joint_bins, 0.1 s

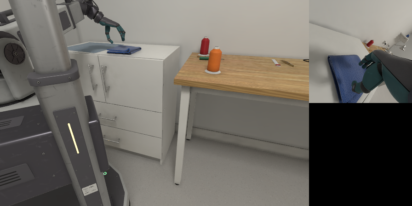R joints 35 103 82 -43 -82 62, 482 -461 871, -5 -17 -98, -17 -97 18, 52, tips 15 15 122, 21 83 123, 4 82 123, -13 85 119, -28 85 106. Torso joints 422. Camera -556 -218 1013, 79 -37 -49, -43 -90 -1

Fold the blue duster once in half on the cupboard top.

121 126 126 116 121 141 119 128 131 128 128 127 128 128 127 128 128 128 128 128 128 128 128
